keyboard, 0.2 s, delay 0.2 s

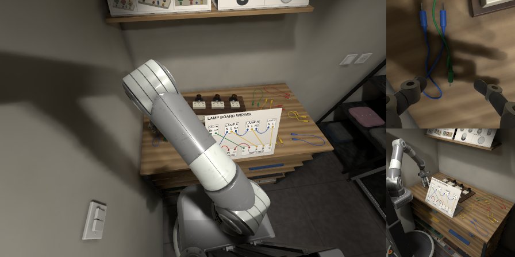R -188 810 529, 1 100 0, 96 -1 -27, 81, tips 0 -53 176, 30 124 157, 0 51 178, -30 122 159. Base. Head -9 55. Camera 875, 0 82 57, 100 0 0

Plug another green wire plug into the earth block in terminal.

> f11 x8 thumb 0 7 -4 middle 0 -7 -3 ring 0 0 1
